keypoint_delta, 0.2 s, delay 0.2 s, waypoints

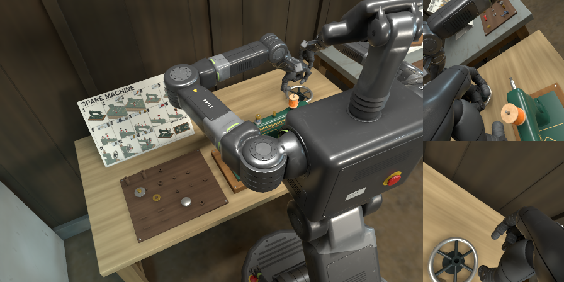R 352 844 1178, 0 100 -1, -35 1 94, 29, tips 15 17 124, 15 77 125, 6 43 75, -10 40 66, -22 39 59. L 237 722 871, 0 100 0, -85 0 -52, 27, tips 16 -18 106, 16 -76 107, 6 -43 74, -10 -40 66, -21 -39 60. Base. Camera 1036, -6 75 66, 100 8 0

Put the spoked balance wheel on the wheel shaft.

R500520499498500506502500498t500500500i500499500m500500500r500501499l500500499 L500498500496500497504500503t500500500i500500500m500500500r500500499l500500499 B500500500
